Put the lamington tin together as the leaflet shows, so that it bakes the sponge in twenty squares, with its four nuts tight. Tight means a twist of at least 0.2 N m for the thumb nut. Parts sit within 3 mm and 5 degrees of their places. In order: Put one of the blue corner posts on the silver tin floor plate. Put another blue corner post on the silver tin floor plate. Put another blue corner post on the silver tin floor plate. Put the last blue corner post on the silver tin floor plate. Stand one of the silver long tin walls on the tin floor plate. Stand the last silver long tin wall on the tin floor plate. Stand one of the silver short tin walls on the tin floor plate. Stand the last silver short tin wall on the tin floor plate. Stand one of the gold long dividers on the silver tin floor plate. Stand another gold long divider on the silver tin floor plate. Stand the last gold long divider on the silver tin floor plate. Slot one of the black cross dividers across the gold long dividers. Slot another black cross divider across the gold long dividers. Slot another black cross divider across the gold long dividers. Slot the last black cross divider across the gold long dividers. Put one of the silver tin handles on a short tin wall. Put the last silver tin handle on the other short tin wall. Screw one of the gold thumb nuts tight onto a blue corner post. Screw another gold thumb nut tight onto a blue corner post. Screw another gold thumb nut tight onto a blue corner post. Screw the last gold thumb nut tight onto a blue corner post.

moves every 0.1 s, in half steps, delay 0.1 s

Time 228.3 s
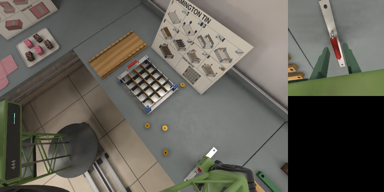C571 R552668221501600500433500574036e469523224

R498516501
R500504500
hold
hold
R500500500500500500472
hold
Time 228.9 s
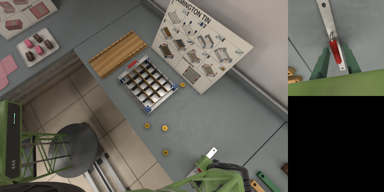C571 R551670221501600500433500574034e470525224

hold
hold
hold
hold
hold
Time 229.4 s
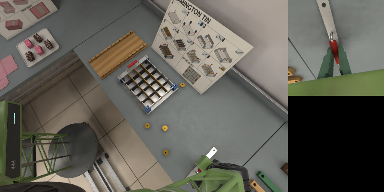C571 R551670221501600500433500574014e470525224

hold
R500488500
R500476500
R500458500
R500446500
R500428500
R499418506
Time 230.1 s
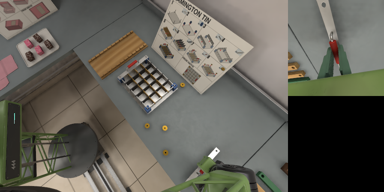C571 R551662221501600500433500574014e467519224

R484434531
R470460557
R461484574
R458494576499502503500
R457500579
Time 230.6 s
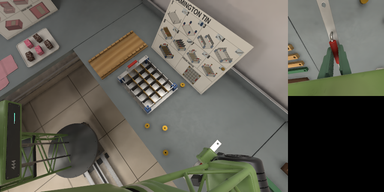C571 R545648234501600500433501574014e459506234

R457500582500502500500
R456498580
R456498580
R457498579501502502500
R456496580
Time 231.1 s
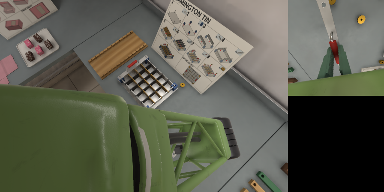C571 R534648255501600500434501575014e454500247

R456500580
R458502580
R458500580500502500500
R456498580
R456498580
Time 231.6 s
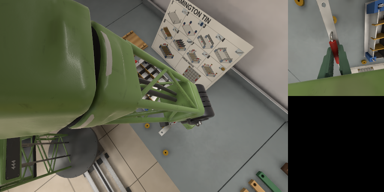C571 R522648277500600500435500576014e448496262

R457500579
R457500579501502502500
R456502577
R465510565
R476518548
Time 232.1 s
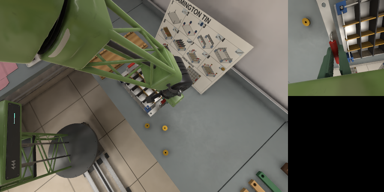C571 R510648297500600500436500577014e443494275

R487524525
R495524508
R500514500
R500504500
hold
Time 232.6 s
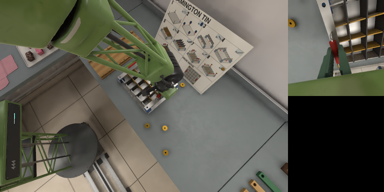C571 R508653302500600500436500577014e444497278

hold
hold
R502500499
R502502499
R502504499
R500506500
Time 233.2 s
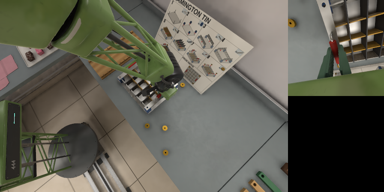C571 R508654302500600500436500577014e444497278

R500506500
R500506500
R500506500
R500506500
R500506500
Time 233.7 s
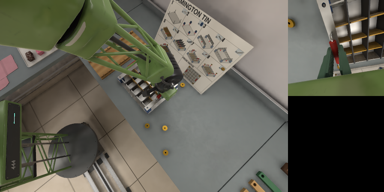C571 R508655302500600500436500577014e445498278

R500504500
hold
hold
hold
R500502500
R498506501
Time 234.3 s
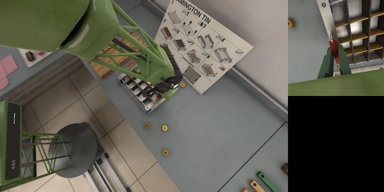C571 R508656302500600500436500577014e445499278

R497506499
R499506498
hold
R500502500500498500500
hold
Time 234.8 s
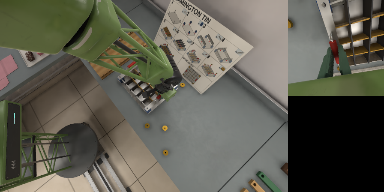C571 R508658302500600500436500576014e446500279

R500500500
hold
hold
R500500500500500500520
hold
hold
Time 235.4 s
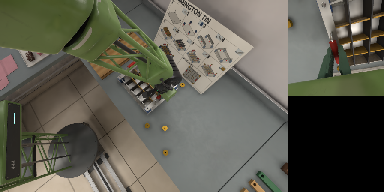C571 R508658302500600500435500576021e446500279

hold
hold
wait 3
R500496500
R500488500
R500478500
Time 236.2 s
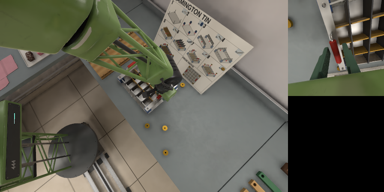C571 R508657302500600500435500576034e446500279

R500472500
R499464498
R498456497
R494460487500488500500
R488474477500474500500
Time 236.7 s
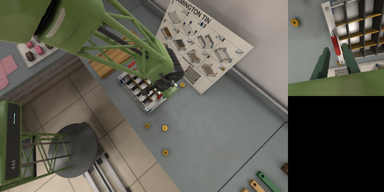C571 R508648301500600500434500575034e442494277

R484492467500468500500
R481502462500466500500
R480512461500464500500
R479512459500462500500
R479512459500462500500
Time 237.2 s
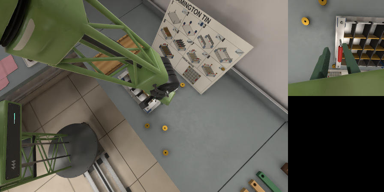C571 R502648291500600501412500548034e440489270

R479512459498464501500
R477512460498464501500
R477512460500464500500
R476512458500464500500
R479512459500464500500
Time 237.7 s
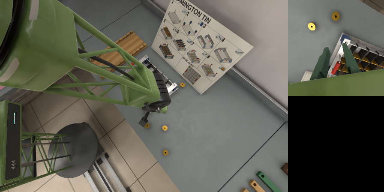C571 R496651280500600500401500516034e440488264

R479512459500464500500
R479514459500464500500
R479516459500462500500
R479518463500462500500
R483524468500464500500
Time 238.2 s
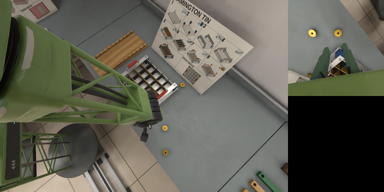C571 R491655269500600501402500481034e441488258

R488534477498464501500
R495542489498464501500
R498546497500464500500
R497548499500470500500
R500546500500478500500
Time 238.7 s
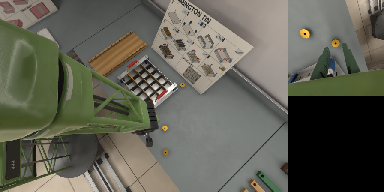C571 R489666266499600500413500451034e448495257

R501540502
R502532499
R500522500
R500516500
hold
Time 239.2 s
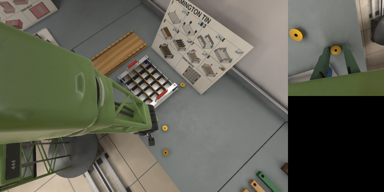C571 R489674266499600500415500447034e453501258

hold
hold
hold
R500500500500500500481
hold
hold
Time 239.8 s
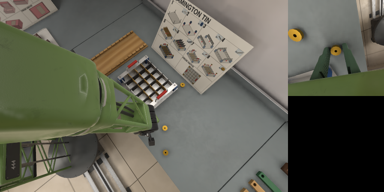C571 R489674266499600500415500448032e453501258

hold
hold
hold
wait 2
R500494500
R500488500500498500500
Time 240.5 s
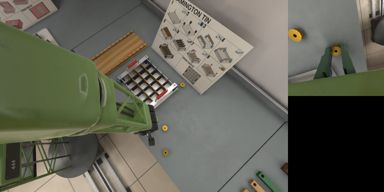C571 R489674266499600500415500448024e453501258

R500478500500496500500
R500470500500492500500
R499460498500480500500
R499452498500468500500
R499450498500464500500
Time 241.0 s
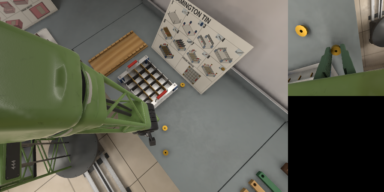C571 R489666266500600500421500438024e447494257

R500450500500464500500
R501450502500462500500
R500452507500462500500
R503462519500464500500
R502476534500464500500
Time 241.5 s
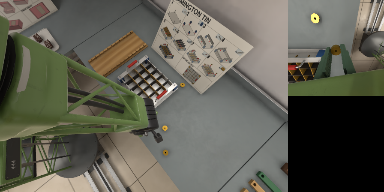C571 R489654266500600500444500417024e441486256

R504488545500462500500
R502496548500462500500
R503500550500464500500
R504502552500464500500
R503506550500462500500
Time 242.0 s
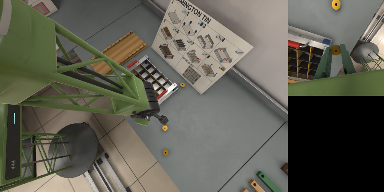C571 R490651279500600500479500402024e438486265

R502514544502464499500
R500524526502476499500
R500528512500488500500
R500524504500494500500
R501516502
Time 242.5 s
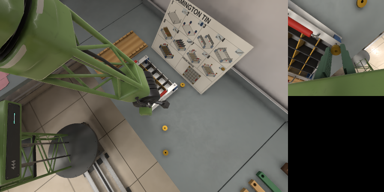C571 R490656287500600500502500400024e440490271

hold
hold
hold
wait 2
R498502501
R497504499
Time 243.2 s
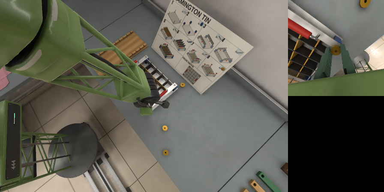C571 R490657287500600500502500400024e441491271

R500506500
R500506500
R500506500
R500504500
R500504500
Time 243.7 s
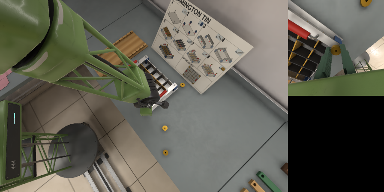C571 R490659287500600500502500400024e442492271

R500504500
hold
hold
R500500500
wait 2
R500500500
R500502500
R500504500
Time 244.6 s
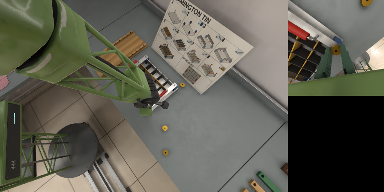C571 R490659287500600500502500400023e442492271

hold
hold
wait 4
R502504499500526500500
R502504499500552500500
R500504500500570500500
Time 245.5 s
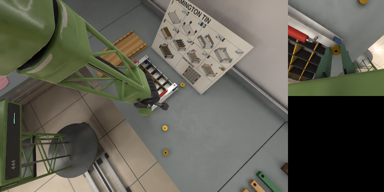C571 R490660287500600500484500401023e442492271

R500504500500580500500
R500504500500584500500
R502502499500584500500
R502502499500582500500
R502502499500582500500
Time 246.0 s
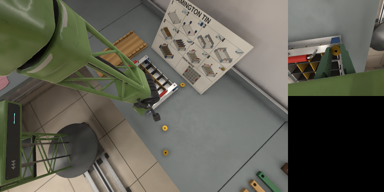C571 R490660287500600500421500438023e442492271

R502502499500582500500
R502502499500582500500
R502502499500582500500
R502502499500584500500
R500502500500584500500
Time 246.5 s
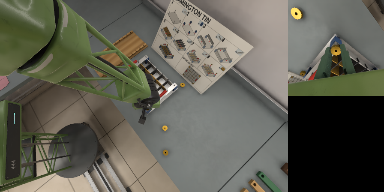C571 R490660287500600500400500501023e442493271

R502502499500582500500
R502502499500582500500
R502502499500582500500
R500502500500582500500
R500502500500582500500
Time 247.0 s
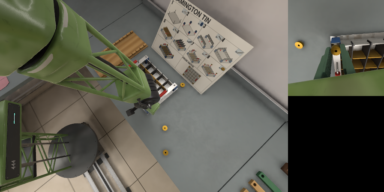C571 R490660287500600500428500569023e442493271

R500502500500582500500
R502502499500582500500
R500502500500582500500
R500502500500582500500
R500502500500582500500
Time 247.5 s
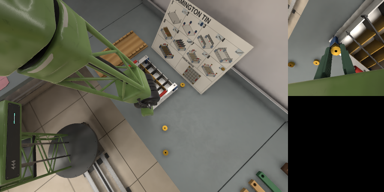C571 R490660287500600500495500600023e442493271

R500502500500582500500
R500502500500582500500
R500502500500580500500
R500502500500582500500
R500502500500584500500
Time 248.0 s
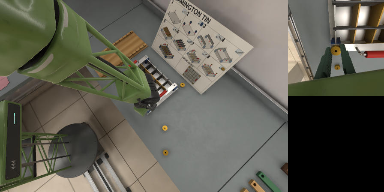C571 R490660287500600500571500571023e442493271

R500500500500584500500
R500500500500584500500
R500500500500584500500
R500500500500584500500
R500500500500584500500
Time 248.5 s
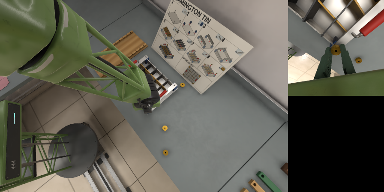C571 R490660287500600500600500500023e442493271

R500502500500584500500
R500500500500584500500
R500500500500584500500
R500500500500580500500
R500500500500570500500
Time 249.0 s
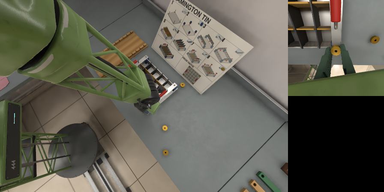C571 R490660287500600500577500436023e442493271

R500500500500552500500
R500500500500526500500
hold
hold
R500498500
R500496500
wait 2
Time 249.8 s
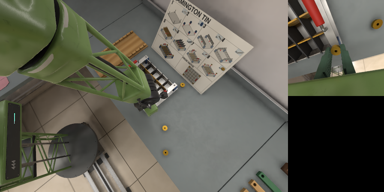C571 R490660287500600500554500416023e442493271

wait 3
R500496500500500500514
R500496500500500500508
hold
hold
R500502500500492500500
R500504500500478500500
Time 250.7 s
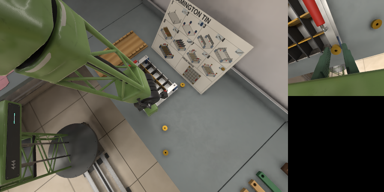C571 R490659287500600500554500416031e442492271

R500504500500458500500
R500502500500436500500
R500500500500422500500
R500500500500418500500
R500500500500418500500
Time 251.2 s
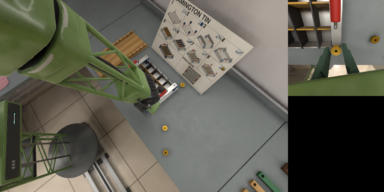C571 R490660287500600500585500448031e442493271

R500500500500418500500
R500500500500418500500
R500500500500420500500
R500500500500420500500
R502500499500418500500
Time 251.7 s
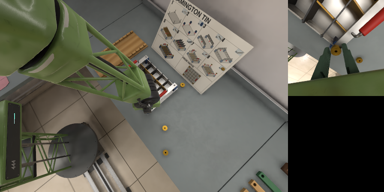C571 R490660287500600500596500528031e442493271

R502502499500418500500
R499500498500418500500
R500500500500418500500
R500500500500418500500
R500500500500420500500
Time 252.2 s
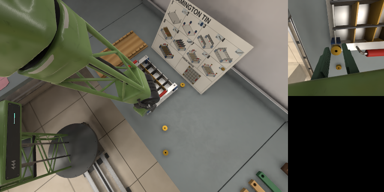C571 R491660287500600500556500583031e442493271

R500500500500420500500
R500500500500418500500
R500500500500418500500
R500500500500418500500
R500500500500418500500
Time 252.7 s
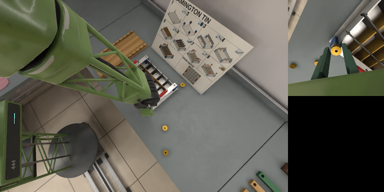C571 R490660287500600500477500597031e442493271

R500500500500418500500
R500500500499418498500
R500498500499420498500
R498500501500420500500
R500500500500418500500
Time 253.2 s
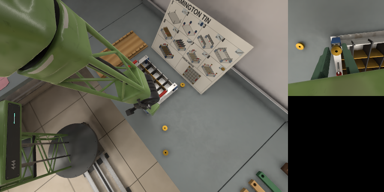C571 R490660287501600500416500555031e442493271

R500500500500418500500
R500500500500418500500
R500500500500418500500
R500500500500418500500
R500500500500420500500
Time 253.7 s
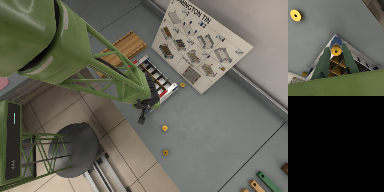C571 R490660287500600501401500489031e442493271

R500500500500420500500
R500500500500418500500
R500500500500418500500
R500500500499418498500
R501500502499424498500
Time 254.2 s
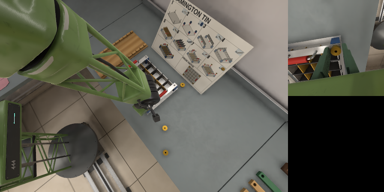C571 R490660287500600500441500419031e442493271

R500498500500434500500
R500500500500456500500
R502500499500482500500
hold
R500500500
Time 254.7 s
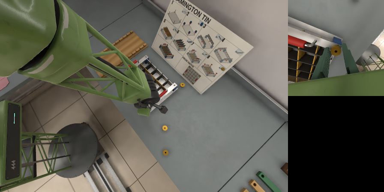C571 R490660287500600500478500402031e442493271

hold
hold
R500500500500500500483
hold
hold
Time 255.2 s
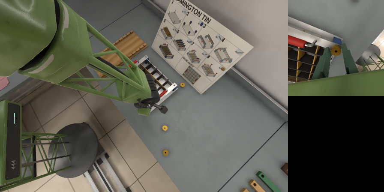C571 R490660287500600500478500402024e442493271

hold
hold
hold
R500500500500526500500
R500500500500552500500
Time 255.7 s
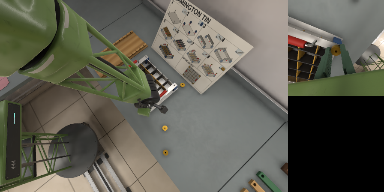C571 R490660287500600500471500404023e442493271

R500500500500570500500
R500500500500578500500
R500500500500582500500
R500500500500584500500
R500500500500584500500
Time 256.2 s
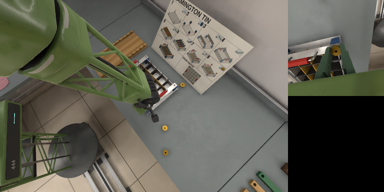C571 R490660287500600500416500446023e442493271

R500500500500584500500
R500500500500584500500
R500500500500582500500
R500500500500582500500
R501500502500584500500
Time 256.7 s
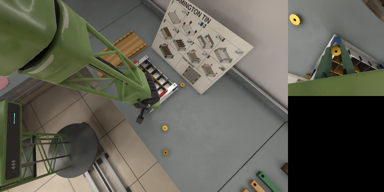C571 R490660287500600500402500521023e442493271

R501500502500584500500
R501500502500584500500
R502500499500584500500
R502500499500584500500
R502500499500582500500
